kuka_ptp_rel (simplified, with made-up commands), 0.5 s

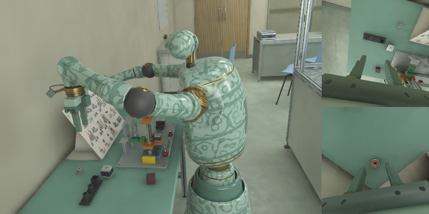R joints 105 28 -111 43 -102 92 108, 677 -329 37, 0 0 -100, -84 54 0, 48. L joints 147 59 -114 90 -117 131 -19, 503 386 297, 1 0 -100, 0 -100 0, 46. Torso joints 215. Base. Camera 51 1217 704, 17 -91 -37, -99 -15 -8

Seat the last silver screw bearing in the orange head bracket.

R: PTP_REL {A1 -2.80, A2 -0.69, A3 0.61, A4 -1.99, A5 0.32, A6 -2.35, A7 -0.09}
